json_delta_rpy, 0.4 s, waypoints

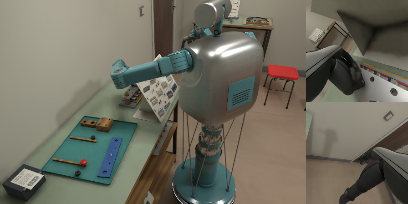R 515 -181 242, 0 0 -100, 100 0 0, 96, tips 15 -12 123, 21 106 124, 4 106 125. L 496 257 84, 1 -5 -100, -16 99 -5, 3, tips 18 -33 106, 18 -58 108, 6 -45 62. Base. Camera -771 836 898, 72 -40 -57, -50 -86 -3

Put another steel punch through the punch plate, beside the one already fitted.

{"left": {"position": {"x": 0.1, "y": 0.1, "z": 0.4}, "grip": 0.06, "thumb": {"thumb_x": 0.5, "thumb_y": 2.0, "thumb_z": 0.0}, "index": {"index_x": 0.0, "index_y": -1.1, "index_z": 0.1}, "middle": {"middle_x": 0.0, "middle_y": 0.0, "middle_z": -0.1}}}
